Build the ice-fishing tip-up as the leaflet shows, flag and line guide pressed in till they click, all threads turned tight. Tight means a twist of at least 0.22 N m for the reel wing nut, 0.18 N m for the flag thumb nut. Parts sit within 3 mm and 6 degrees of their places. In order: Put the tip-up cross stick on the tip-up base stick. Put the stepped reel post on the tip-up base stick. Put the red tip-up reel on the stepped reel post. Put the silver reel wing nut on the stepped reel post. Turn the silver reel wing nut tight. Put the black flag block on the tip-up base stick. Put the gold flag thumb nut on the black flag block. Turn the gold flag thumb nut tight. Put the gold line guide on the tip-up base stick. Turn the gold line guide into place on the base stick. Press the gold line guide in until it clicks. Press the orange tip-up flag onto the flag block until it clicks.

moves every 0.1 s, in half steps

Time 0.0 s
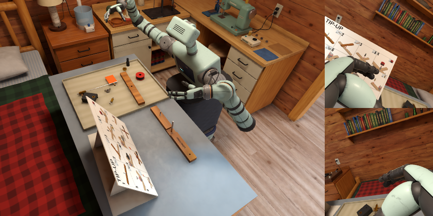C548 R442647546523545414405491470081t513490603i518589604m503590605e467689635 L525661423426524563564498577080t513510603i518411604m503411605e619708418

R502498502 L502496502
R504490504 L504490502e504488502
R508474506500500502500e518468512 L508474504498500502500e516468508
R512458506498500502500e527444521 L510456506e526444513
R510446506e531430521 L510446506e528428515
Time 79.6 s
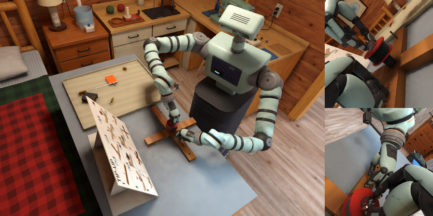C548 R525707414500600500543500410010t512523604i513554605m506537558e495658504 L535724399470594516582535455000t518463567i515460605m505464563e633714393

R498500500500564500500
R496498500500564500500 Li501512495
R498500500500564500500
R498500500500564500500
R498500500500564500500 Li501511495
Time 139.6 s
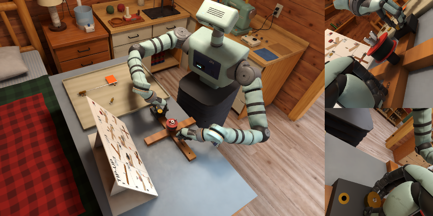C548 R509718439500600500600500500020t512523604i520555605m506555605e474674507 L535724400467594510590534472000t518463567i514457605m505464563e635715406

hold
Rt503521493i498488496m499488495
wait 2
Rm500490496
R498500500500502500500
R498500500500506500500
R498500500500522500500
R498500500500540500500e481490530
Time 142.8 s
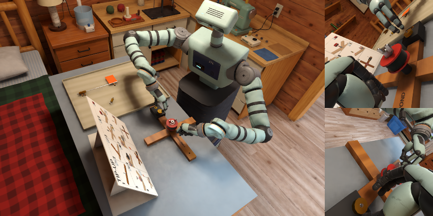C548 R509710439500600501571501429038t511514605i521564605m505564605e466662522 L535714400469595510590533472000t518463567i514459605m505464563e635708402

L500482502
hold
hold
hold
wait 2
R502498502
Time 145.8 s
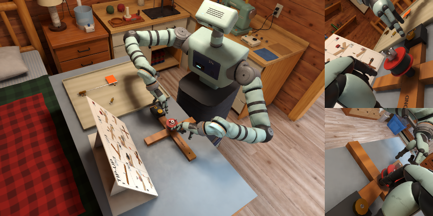C548 R509710439500600501571501429060t512490603i513587605m505537562e466662522 L535713400469595510590533472059t513510603i512411604m505464563e634706402

Lt500501500
R494498504498498500500t500504501i499495501 L498490502500504500500t499491501i500504501
R478500505494494500500t500508500i499490496e496506510 L494474504500508502500t499485501i500510501
R456504509490488502500t500511496i499488491e491518520 L484450504502514504500t500485501i500511501
R426508514484478504500t500513490i500491489e487536530 L472418507504524506500t500489500i500513500
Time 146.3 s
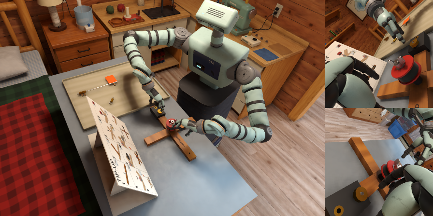C548 R502711440499600495576497435043t513500602i512574600m505537562e465663525 L532705400468594514587535464040t512496605i513422605m505464563e631704400

R401510521480470505500t500512487i501492488 L464396515506530508500t500489500i500512500
R387512527478468505500t500511490i501490494 L457390527506534508500t500487500i500512500
R385514535478466507500t501511495i501490497 L457390539506536508500t500489500i500512500
R385514541476466509500t501511498 L458398557506536508500t501494499i501507500m500500499
R389512547476466511500t501505499i501495499 L464410573506536508500t500503500i500501500m500499500
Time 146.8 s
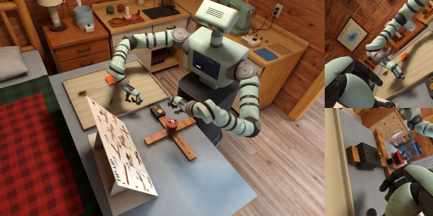C548 R471715448499596473593491464020t514517591i514561592m505537562e462675537 L521676411469590530567543440018t513482604i513438605m505464562e609688395

R391512553478464513500i500496499 L472426587508534508500t500499500i500503500
R394512557480464513500i500497500e502530506 L481442600508534508500t501490498i501511498m500500499
R402512559482468514500t500501500e504538496 L495458608508534508500t500499500i500501500m500501500
R417512554484472514500t500503500e506534490 L509472610510534506500t500495499i500504499
R443508541490480512500t500502499i501497499e504518486 L523482609510534506500t499503501i499497501m500500501
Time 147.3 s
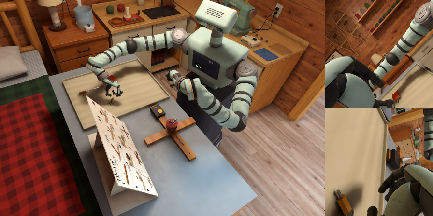C548 R444718462500589454600498494016t514519590i514558592m505536562e462683540 L518664440476586546542552425013t513479604i513442605m505464562e594684399

R471504525496488508500t500501500i500500499e504508486 L532490595508530506500
R490498510t500501500i500501500e502502488 L528494567506520504500
Re502500488 L521496539506512502500t500501500i500499500
L512498516
L504498502
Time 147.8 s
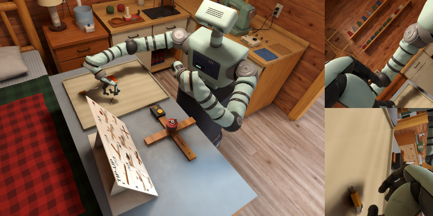C548 R441719464499588453600500498014t514521590i514559591m505536562e463684539 L523663453480583552530556423016t513481604i513440605m505464563e590687401

R504496500500500500500
hold
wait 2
R506496500 L504496500
R506494500 L506496498
hold
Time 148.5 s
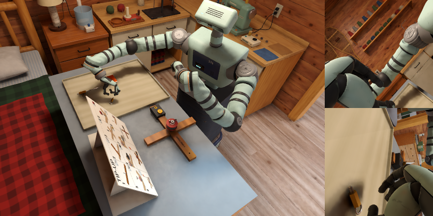C548 R441719464499588453600500498014t514521590i514559591m505536562e463684539 L523663453480583552530556423016t513481604i513440605m505464563e590687401

R504496500
hold
L502498502
R504504502500504500500
R504514502500510500500
R504526502500514502500
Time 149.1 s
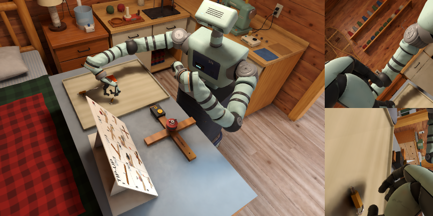C548 R441720464497588453600500494014t514521590i514559591m505536562e463686541 L523663453480583552530556423016t513481604i513440605m505464563e590687401

R504536502500516502500
R504536502500512500500
R504528502
R504518502
R504508500
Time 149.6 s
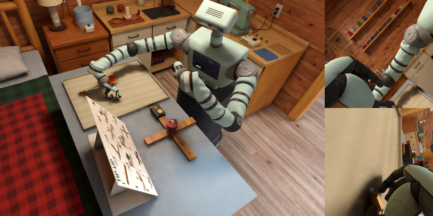C548 R441729464493588454599500486014t514521590i514559591m505536562e463691544 L523663453480583552530556423016t513481604i513440605m505464563e590687401

hold
hold
hold
Rt500504500i500497500 L512492492
Rt501505500i501496500 L522486485
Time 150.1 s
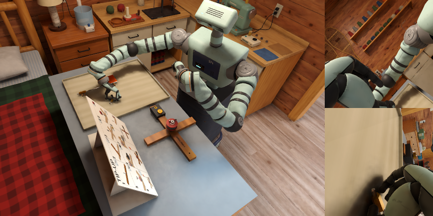C548 R441730464493588454599500486012t514522590i514557591m505536562e463691543 L525662452480583552530556423016t513481604i513440605m505464563e591687400

L537478475
Ri501496500 L545472467500502500500
Ri500496501 L539476471
Rt500501500i500496501 L527484481
Rt500502500i500496500 L514492492
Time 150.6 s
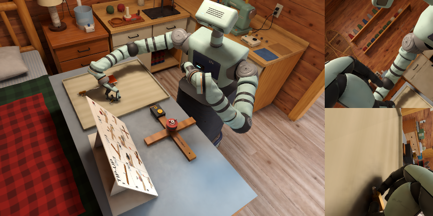C548 R442730464493588454599500486006t515526590i515552591m505536562e464691543 L534657445480583552529556423016t513481604i513440605m505464563e598684397

R500496502t500503500i500495500
R500492502
R502482500t500502499i500497499
R508468502498500500500t501511494i502490493m500500498
R516458506496498502500t502515491i503487490m500500497
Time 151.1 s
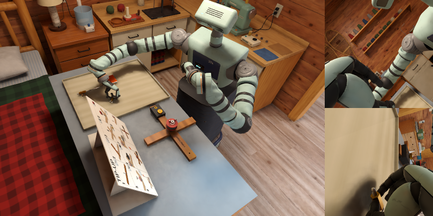C548 R442725465493588453599500486003t515528590i515549591m505536561e463690544 L534657445480583552529556423016t513481604i513440605m505464563e598684397

R540454515490494504500t501510495i502491495
R565454522482490504500t501511494i502490495m500500497
R589454526474486503500t501513493i502489494
R605456527470484503500t501515492i502486493m500500497e510510574
R611454521468482501500t502517490i503485491
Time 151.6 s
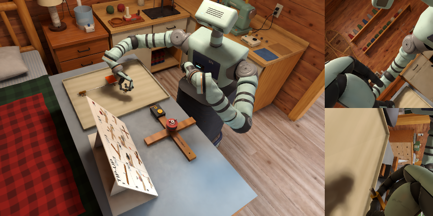C548 R464713470495576435600503497002t514528590i516548591m505536557e464690563 L534657445480583552529556423016t513481604i513440605m505464563e599684397

R614452513468480499500t503519488i504483489m500500497
R614450505468480499500t504521486i504482486
R612448501466482497500t503521486i504482487m500500498
R610446497466482495500t503522486i504481487m500501498
R610444493466480493500
